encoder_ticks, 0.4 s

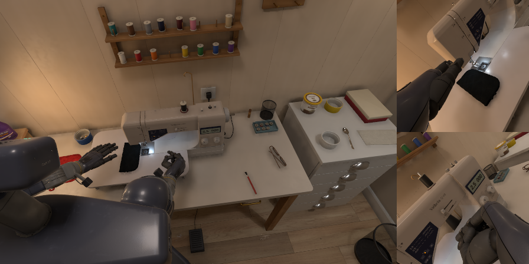R joints 20 -40 -10 133 -21 -15 96, 409 -233 950, 90 37 -24, 38 -93 0, 0, tips 22 45 81, 17 48 124, 6 44 75, -10 40 66, -22 38 59. L joints 54 56 -99 132 23 -71 48, 394 55 918, 19 -12 -97, -85 48 -23, 30, tips 56 -104 75, 27 -143 97, 4 -153 102, -17 -144 98, -40 -123 85. Torso joints 546. Base. Camera -152 -329 1749, 64 -4 -77, -11 -99 -4
2271,1591,1930,3560,1815,1882,3135,0,22,45,81,17,48,124,6,44,75,-10,40,66,-22,38,59,2665,2688,921,3555,2305,1243,2589,30,56,-104,75,27,-143,97,4,-153,102,-17,-144,98,-40,-123,85,546,0,0,2048

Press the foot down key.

2264,1586,1940,3563,1820,1887,3136,0,22,45,81,17,48,125,6,44,75,-10,40,66,-22,38,60,2660,2686,920,3560,2299,1235,2594,30,56,-103,75,27,-143,97,4,-153,103,-17,-145,98,-40,-123,85,546,22,19,2048
